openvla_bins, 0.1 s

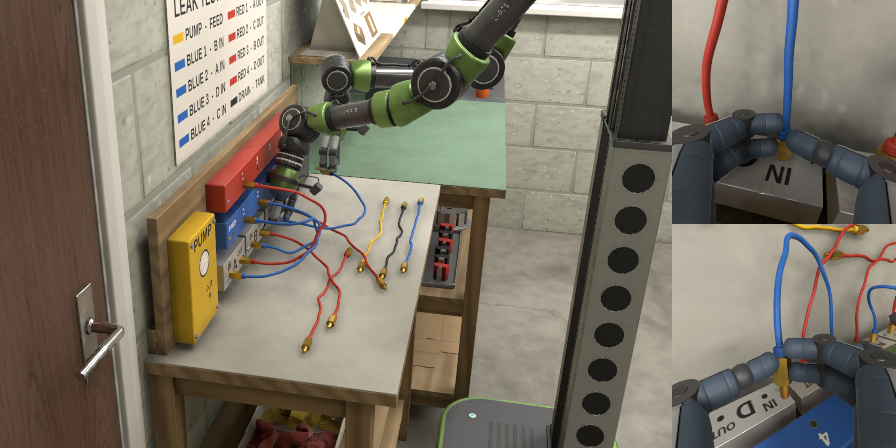R -16 -122 1866, -12 99 -11, -16 -13 -98, 5, tips 0 -13 128, 12 8 130, -12 11 130. L -130 -5 1787, -14 79 60, -28 55 -79, 3, tips 0 10 126, 12 -8 131, -12 -11 131. Base. Camera 1614, 2 -92 -40

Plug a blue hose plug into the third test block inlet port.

128 128 128 128 128 128 0 128 128 128 128 128 128 128 128 128 128 128 128 128 128 128 0 128 128 128 128 128 128 128 128 128 128 128 128
